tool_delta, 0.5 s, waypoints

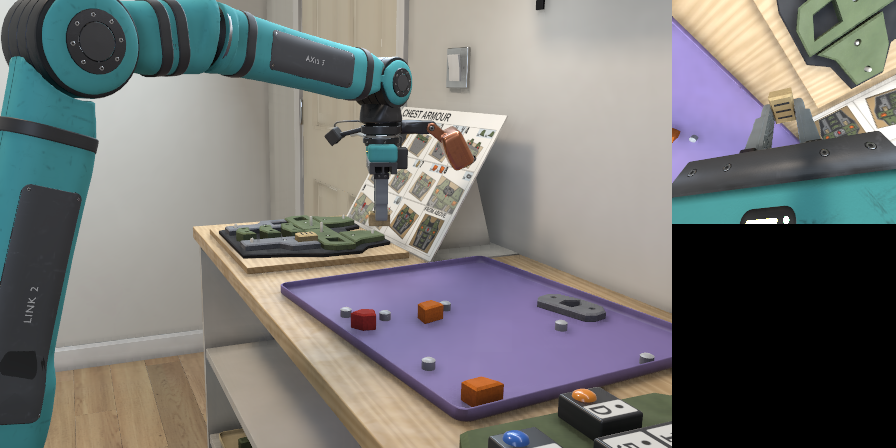R 79 232 1204, 0 100 -1, 0 1 100, 27. Base. Camera 333, 0 21 98, 100 0 0

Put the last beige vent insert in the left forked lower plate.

R639667498499500465489 B500500500
